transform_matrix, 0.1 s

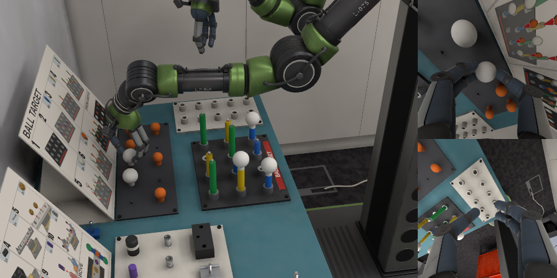R 498 -113 206, 0 0 -100, -45 -89 0, 26, tips 0 -22 146, 12 21 147, -12 21 147. L 727 145 47, 0 0 -100, 83 -56 0, 29, tips 0 22 145, 12 -24 146, -12 -24 146. Base. Camera 616 1215 843, -7 -81 -59, -99 12 -4
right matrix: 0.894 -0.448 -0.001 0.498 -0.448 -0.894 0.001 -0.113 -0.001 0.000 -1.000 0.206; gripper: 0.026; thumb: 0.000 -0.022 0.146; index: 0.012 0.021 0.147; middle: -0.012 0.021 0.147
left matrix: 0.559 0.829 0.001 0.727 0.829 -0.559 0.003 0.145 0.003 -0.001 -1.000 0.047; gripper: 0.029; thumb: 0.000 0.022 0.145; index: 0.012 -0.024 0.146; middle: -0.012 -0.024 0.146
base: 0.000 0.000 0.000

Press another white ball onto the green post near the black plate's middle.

right matrix: 0.894 -0.448 -0.001 0.498 -0.448 -0.894 0.000 -0.113 -0.001 0.000 -1.000 0.206
left matrix: 0.559 0.829 0.001 0.704 0.829 -0.559 0.002 0.146 0.002 0.000 -1.000 0.084; gripper: 0.014; thumb: 0.000 0.005 0.138; index: 0.012 -0.008 0.141; middle: -0.012 -0.008 0.141
